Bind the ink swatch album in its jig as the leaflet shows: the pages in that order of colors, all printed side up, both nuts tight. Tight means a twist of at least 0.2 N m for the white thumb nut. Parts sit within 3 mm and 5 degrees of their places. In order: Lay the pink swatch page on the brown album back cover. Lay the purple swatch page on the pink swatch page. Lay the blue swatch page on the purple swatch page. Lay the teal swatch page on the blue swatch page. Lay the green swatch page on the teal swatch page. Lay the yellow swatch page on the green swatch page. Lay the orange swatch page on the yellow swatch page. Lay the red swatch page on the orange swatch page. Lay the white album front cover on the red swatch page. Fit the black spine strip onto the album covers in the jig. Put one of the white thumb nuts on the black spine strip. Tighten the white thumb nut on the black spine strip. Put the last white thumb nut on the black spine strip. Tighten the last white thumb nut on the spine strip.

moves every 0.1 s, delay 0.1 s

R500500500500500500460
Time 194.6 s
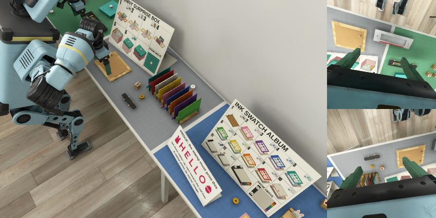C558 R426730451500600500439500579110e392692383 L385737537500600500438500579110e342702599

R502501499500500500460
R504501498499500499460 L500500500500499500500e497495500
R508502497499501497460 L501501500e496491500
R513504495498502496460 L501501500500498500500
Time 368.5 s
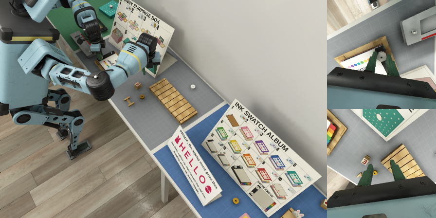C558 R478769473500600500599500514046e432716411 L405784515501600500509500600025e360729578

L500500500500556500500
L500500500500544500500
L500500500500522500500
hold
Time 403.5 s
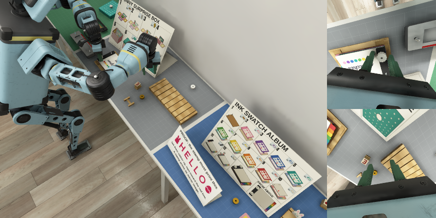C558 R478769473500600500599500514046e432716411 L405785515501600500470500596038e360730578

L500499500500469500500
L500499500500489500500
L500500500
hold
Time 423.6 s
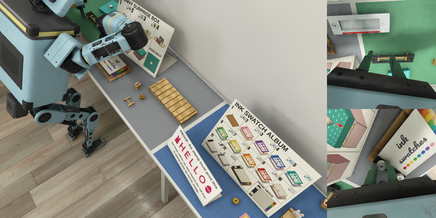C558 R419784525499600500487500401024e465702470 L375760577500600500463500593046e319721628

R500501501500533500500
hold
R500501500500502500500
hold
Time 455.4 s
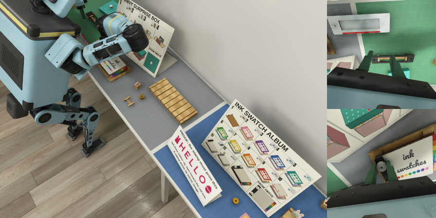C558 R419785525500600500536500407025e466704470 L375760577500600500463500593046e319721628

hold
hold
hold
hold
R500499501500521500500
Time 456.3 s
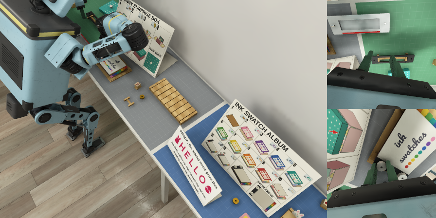C558 R419785525499600500476499403025e465703470 L375760577500600500463500593046e319721628

R500500501500513500500
hold
R500500501500501500506
R500500501500500500514
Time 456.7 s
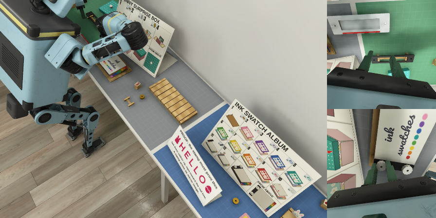C558 R419785525499600500450499413024e465703470 L375760577500600500463500593046e319721628

R500500501500500500513
R500500500
hold
R500500499500497500500
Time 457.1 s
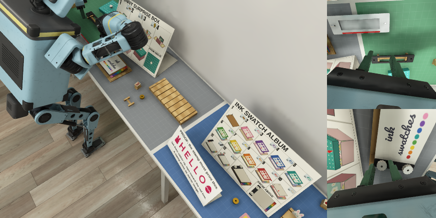C558 R419785526499600500450499413037e465702470 L375760578500600500463500593046e319721628

R500500500500481500500
R500500500500463500500e502504499
R500500500500455500500
R500500500500453500500
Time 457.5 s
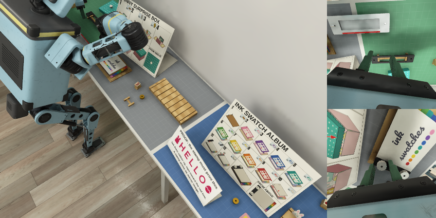C558 R419785526499600500484499401037e465703470 L375760577500600500463500593046e319722628

R500500500501453500500e502505500
R500501500500456500500
R501501500500473500500
R500501500500489500500
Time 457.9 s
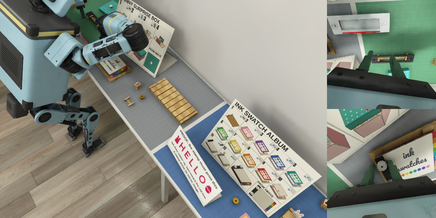C558 R419785526500600499547500411037e466705470 L375760577500600500463500593046e319721628

hold
hold
R500500500500501500493
hold
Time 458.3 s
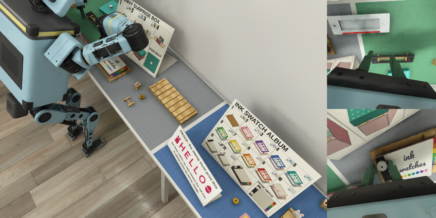C558 R419785526500600500550500414036e466705470 L375760577500600500463500593046e319721628

R500500500500500500493
hold
R500500501500500500493
hold
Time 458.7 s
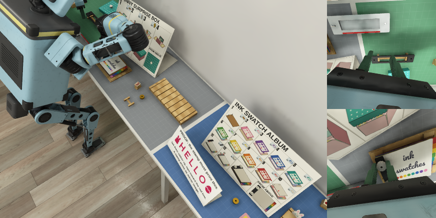C558 R419785525500600500550500413024e466705470 L375760577500600500463500593046e319721628

R500500501500503500493
R500500501500515500500e501502499
R500499501500528500500
R499499501500536500500
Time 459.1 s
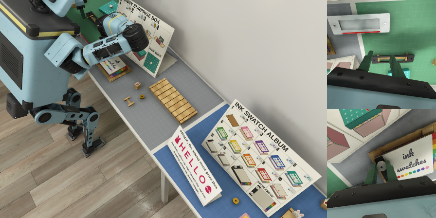C558 R419785525500600499538499408024e466705470 L375760577500600500463500593046e319721628

R499499501501535500500
R499500501501523500500
Re501502499
hold
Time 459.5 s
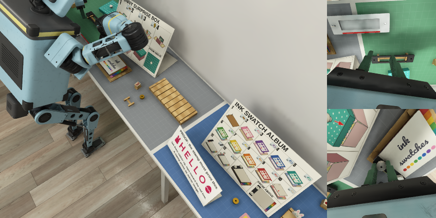C558 R419785525500600500501500400024e465703470 L375760577500600500463500593046e319721628

hold
R500500501500500500490
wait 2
R500500501500502500500
R500500501500506500500
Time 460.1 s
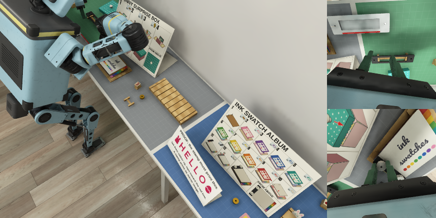C558 R419785525500600500500500400024e466704470 L375760577500600500463500593046e319721628

R500499501500512500500
R500499501500514500500
R500500501500515500500
R500500501500516500500
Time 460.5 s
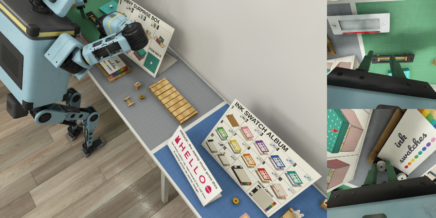C558 R419785525500600500486500401024e465703470 L375760577500600500463500593046e319721628

R500499501500516500500e500501499
R500499501500516500500
R500499501501515500500
R500499501501510500500
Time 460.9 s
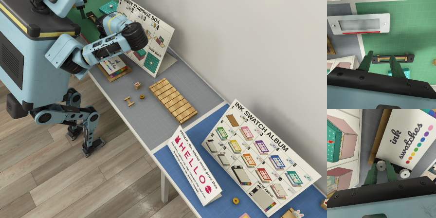C558 R419785525500600500465500406024e465703470 L375760577500600500463500593046e319722628

R500499501500505500500
hold
hold
R500499501500502500522
hold
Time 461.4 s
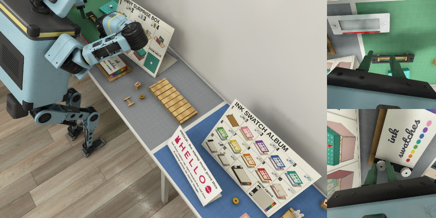C558 R419785525500600500461500408024e465703470 L375760577500600500463500593046e319722628

hold
hold
hold
hold
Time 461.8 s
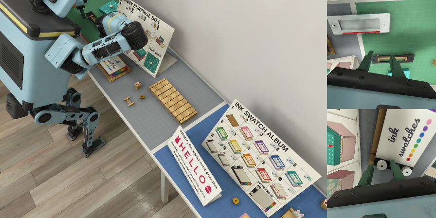C558 R419785526500600500459500409046e465703470 L375760577500600500463500593046e319722628

R500498499
R500494499
R501486499
R501478498
R503470496e498489484
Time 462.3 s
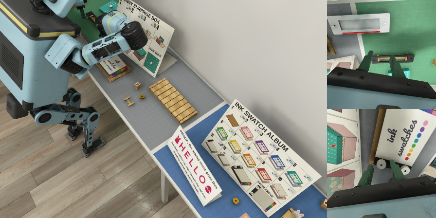C558 R419782525500600500459500409046e464701469 L375760577500600500463500593046e319722628

R506465492
R510466486
R514472479
R518478474e500506457
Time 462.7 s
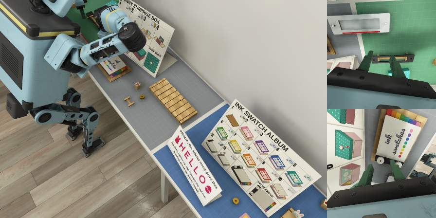C558 R421768522500600500459500409046e463696459 L375760578500600500463500593046e319721628

R521485470
R522491468
R523494467
R523496467
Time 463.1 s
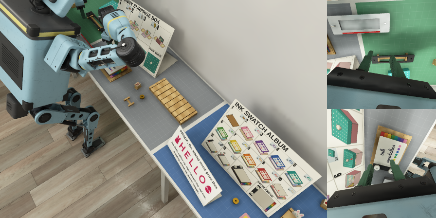C558 R430761510499600500459500409046e463700440 L375760577500600500463500593046e319721628

R523498467
R523499467
R523500467
R522500469
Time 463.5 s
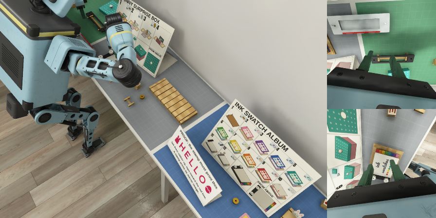C558 R440759495499600501459500409046e459711421 L375760577500600500463500593046e319721628

R520500472
R515500478
R510501486
R506500493
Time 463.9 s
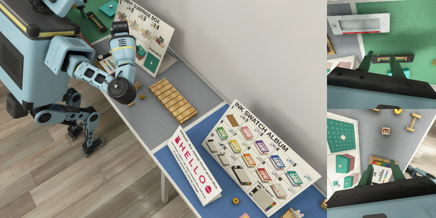C558 R448760483499600501459500409046e453723408 L375760577500600500463500593046e319721628

R503500497
hold
hold
hold
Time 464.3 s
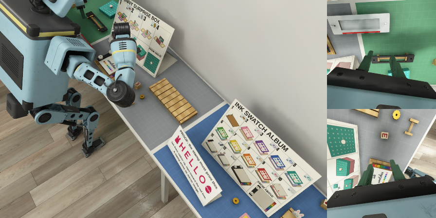C558 R449760481500600500459500409046e453725407 L375760577500600500463500593046e319721628

hold
hold
hold
hold
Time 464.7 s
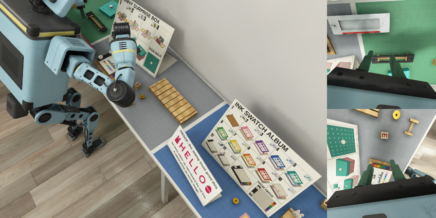C558 R449760481500600500459500409046e453725407 L375760577500600500463500593046e319721628

hold
hold
